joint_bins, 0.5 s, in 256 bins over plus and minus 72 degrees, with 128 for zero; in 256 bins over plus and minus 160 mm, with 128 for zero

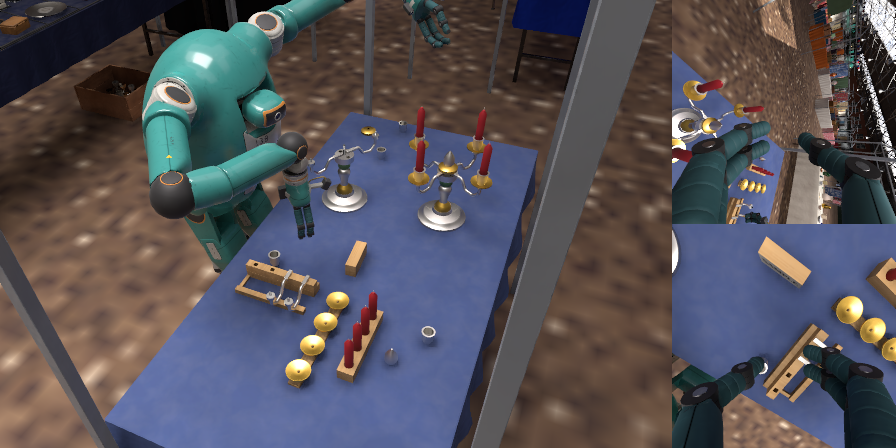R joints 68 73 -63 129 -97 85 -59, 352 -227 928, 5 1 -100, 64 -77 2, 42, tips 0 -30 146, 12 29 147, -12 29 147. L joints 78 87 -41 107 -83 46 -3, 558 234 1276, 75 -52 -42, 19 -43 88, 30, tips 0 24 145, 12 -23 147, -12 -23 146. Torso joints 487. Base. Camera 872 -1184 1883, -31 69 -66, 92 39 -2

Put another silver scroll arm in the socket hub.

113 150 131 124 130 116 138 85 128 128 128 128 128 128 128 128 128 128 128 128 128 128 128 128 62 128 128 128 128 128 128 128 128 128 128 128 128 128
